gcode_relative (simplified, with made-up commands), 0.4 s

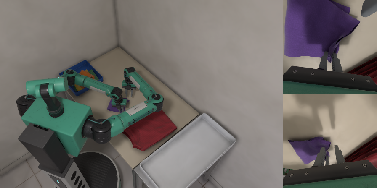R 584 -196 69, -32 -6 -94, 18 -98 0, 28. L 463 -177 17, 2 -10 -99, 23 -97 10, 14. Base. Camera -449 -680 1543, 58 21 -79, 34 -94 0

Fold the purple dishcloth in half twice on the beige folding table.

T2 G91 G1 X-1.1 Y2.0 Z1.2 A0.6 B-0.1 C0.2 S14.1
